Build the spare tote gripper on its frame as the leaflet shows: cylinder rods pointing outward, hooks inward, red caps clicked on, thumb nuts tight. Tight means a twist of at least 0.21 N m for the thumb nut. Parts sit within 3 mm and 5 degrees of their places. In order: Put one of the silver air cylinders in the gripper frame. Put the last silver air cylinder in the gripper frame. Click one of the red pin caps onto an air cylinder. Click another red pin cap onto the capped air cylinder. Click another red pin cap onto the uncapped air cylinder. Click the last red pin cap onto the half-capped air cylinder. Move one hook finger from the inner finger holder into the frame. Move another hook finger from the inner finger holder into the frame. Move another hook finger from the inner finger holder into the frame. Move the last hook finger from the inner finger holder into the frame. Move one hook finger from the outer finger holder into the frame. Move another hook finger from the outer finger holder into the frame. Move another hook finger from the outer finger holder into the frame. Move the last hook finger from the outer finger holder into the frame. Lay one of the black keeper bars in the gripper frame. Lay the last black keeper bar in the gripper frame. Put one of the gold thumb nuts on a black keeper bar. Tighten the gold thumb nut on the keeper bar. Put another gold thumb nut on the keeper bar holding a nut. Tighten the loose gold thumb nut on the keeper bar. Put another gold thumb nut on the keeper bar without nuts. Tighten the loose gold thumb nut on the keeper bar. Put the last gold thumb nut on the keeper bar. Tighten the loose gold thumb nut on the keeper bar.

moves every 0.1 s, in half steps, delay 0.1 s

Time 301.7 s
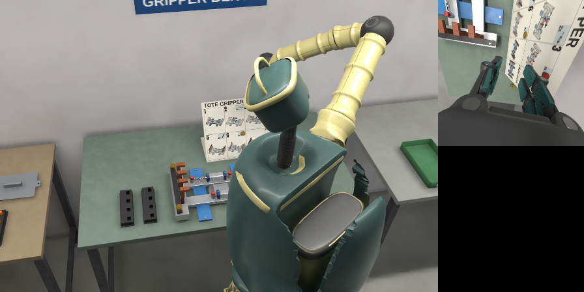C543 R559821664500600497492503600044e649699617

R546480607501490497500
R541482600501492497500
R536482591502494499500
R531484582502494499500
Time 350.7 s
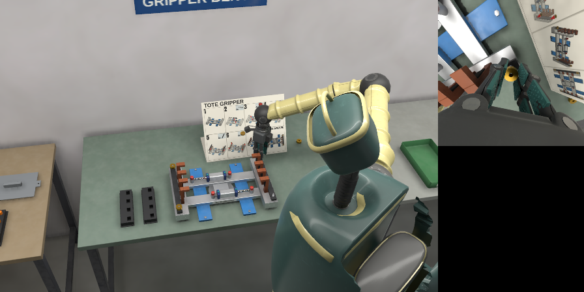C543 R558870636500600499554500584023e659755610

R497504499
R500506500
R500506500
hold
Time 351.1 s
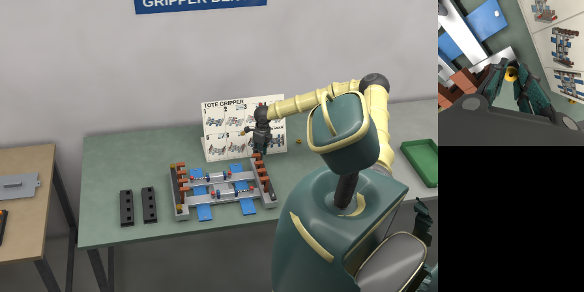C543 R558871636500600499554500584023e659755610

R499500498
hold
hold
R499504498
R499508498
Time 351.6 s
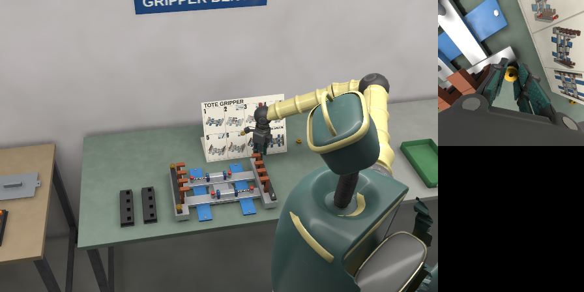C543 R558872636500600500554500584023e658755610

R499508498
R499504498
R499504498
hold
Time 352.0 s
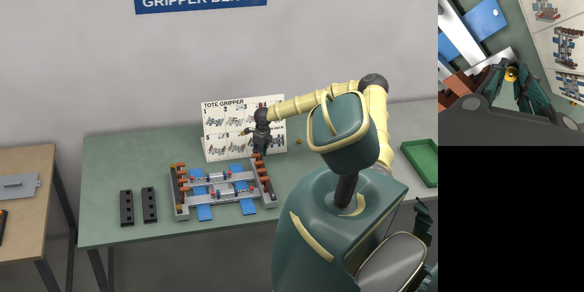C543 R558873636500600500554500584023e658756610

hold
R499502498
R501500497500500500515
R499500498500500500510
hold
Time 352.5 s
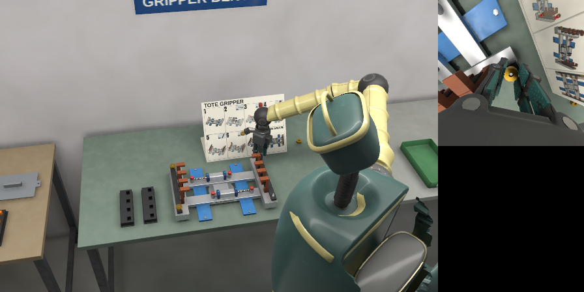C543 R558873636500600500554500584032e658756610

hold
hold
R502496499
R502492499500500500482
